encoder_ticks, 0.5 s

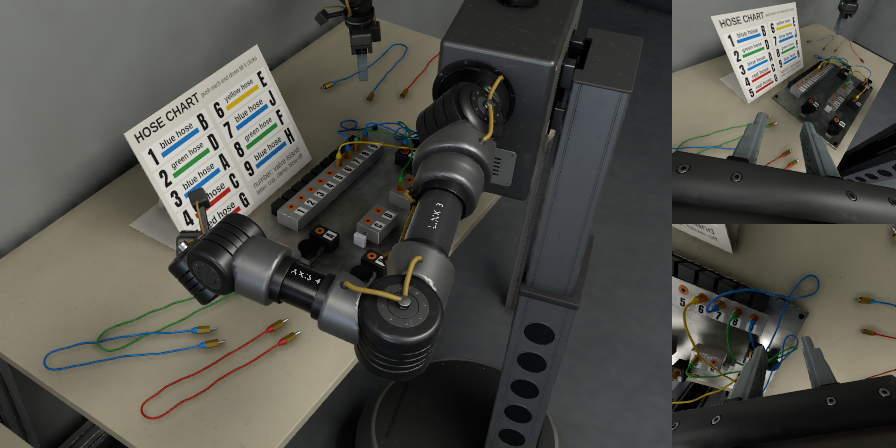R joints 110 41 -125 124 -66 5 -34, 412 -302 205, -9 -3 -100, 39 -92 -1, 40. L joints 129 101 -123 111 -58 44 -133, 386 436 329, 30 -81 -50, -94 -34 0, 40. Torso joints 872. Base. Camera -115 1291 1232, 26 -70 -67, -93 -36 1
3297,2518,620,3464,1295,2106,1657,40,3511,3197,651,3309,1393,2547,537,40,872,0,0,2048

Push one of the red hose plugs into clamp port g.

3236,2971,621,3440,1482,1997,886,40,3510,3196,650,3307,1394,2547,535,40,873,0,0,2048
